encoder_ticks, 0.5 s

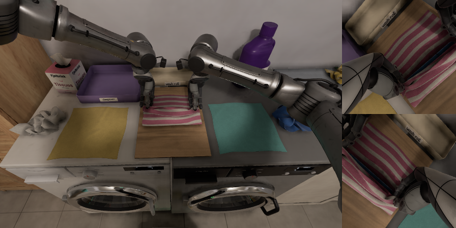R joints 64 37 -57 98 75 -100 61, 600 -98 57, -62 -8 -78, 77 9 -63, 0, tips 18 46 132, 25 62 134, 6 63 135, -11 59 132. L joints 102 39 -111 96 108 -58 59, 610 97 59, -62 8 -78, -77 9 63, 0, tips 18 -47 132, 25 -60 135, 6 -58 134, -11 -56 131. Torso joints 706. Base. Head 0 49. Camera 135 0 552, 66 0 -76, 0 -100 0
2775,2465,1399,3164,2900,912,2747,0,18,46,132,25,62,134,6,63,135,-11,59,132,3207,2497,781,3136,3281,1393,2719,0,18,-47,132,25,-60,135,6,-58,134,-11,-56,131,706,0,0,2048,2048,2603

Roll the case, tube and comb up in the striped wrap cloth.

2784,2460,1400,3142,2902,912,2733,17,16,34,134,24,66,136,6,66,136,-11,66,132,3205,2494,786,3119,3287,1384,2707,12,16,-37,135,25,-63,136,6,-63,136,-12,-65,131,706,0,0,2048,2048,2603
